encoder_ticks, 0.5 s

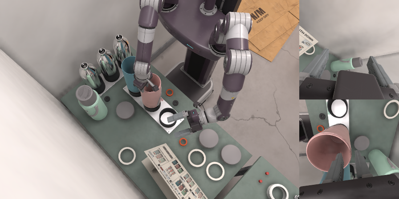R joints -30 40 16 87 -3 36 113, 452 31 389, 3 -2 -100, 99 16 3, 29. L joints 39 26 52 85 -75 -71 72, 514 300 464, 84 -49 -24, -11 -59 80, 94. Torso joints 830. Base. Camera 755 446 1574, -22 -27 -94, -71 70 -4
1706,2504,2228,3039,2015,2456,3338,29,2497,2347,2637,3014,1199,1242,2870,94,830,0,0,2048

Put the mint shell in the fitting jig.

1705,2501,2223,3036,2016,2471,3338,29,2497,2347,2638,3015,1199,1243,2870,94,830,0,0,2048
